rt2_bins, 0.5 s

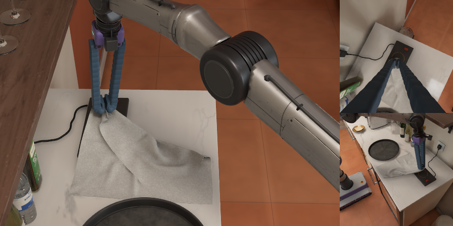R 758 -777 1014, 13 -14 -98, -94 -34 -8, 2. Camera 508 482 2085, 3 -75 -66, -100 -3 -1

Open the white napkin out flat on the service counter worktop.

0 142 93 96 113 110 115 255
